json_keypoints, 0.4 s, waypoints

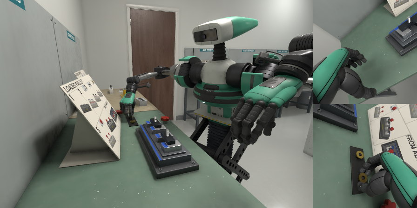R 417 -310 22, 0 1 -100, 76 65 0, 21, tips 15 29 125, 24 64 126, 6 66 125, -10 40 66, -21 39 59. L 439 345 171, 0 0 -100, -94 35 0, 72, tips 15 -3 125, 21 -90 125, 4 -91 126, -13 -91 122, -28 -92 108. Base. Camera 825 486 335, -58 -77 -26, -80 60 0
{"right": {"points": [417.4, -311.3, 141.9, 401.8, -323.8, 21.8, 432.9, -297.0, 22.0], "thumb": [15.2, 29.2, 124.5], "index": [24.3, 64.5, 125.5], "middle": [6.1, 66.0, 125.2], "ring": [-9.8, 40.5, 65.7], "little": [-21.5, 39.5, 59.1]}, "left": {"points": [438.8, 345.6, 291.2, 396.2, 361.4, 171.0, 482.4, 329.1, 171.5], "thumb": [14.9, -3.2, 124.6], "index": [21.2, -90.0, 125.4], "middle": [3.8, -90.7, 125.7], "ring": [-12.8, -90.9, 121.9], "little": [-27.7, -92.2, 107.8]}, "base": [0.0, 0.0, 0.000]}

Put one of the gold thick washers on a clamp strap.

{"right": {"points": [417.4, -311.3, 142.0, 408.4, -318.2, 21.9, 426.4, -302.7, 22.0], "thumb": [16.1, 38.9, 121.5], "index": [23.5, 59.1, 123.5], "middle": [6.1, 62.5, 124.1], "ring": [-9.8, 40.5, 62.7], "little": [-20.5, 39.5, 56.1]}, "left": {"points": [438.9, 345.6, 291.2, 396.3, 361.4, 171.0, 482.4, 329.1, 171.4], "thumb": [14.9, -3.3, 124.7], "index": [21.2, -89.7, 125.4], "middle": [3.8, -90.8, 125.7], "ring": [-12.8, -91.1, 121.9], "little": [-27.7, -92.0, 107.8]}, "base": [0.1, 0.0, 0.000]}
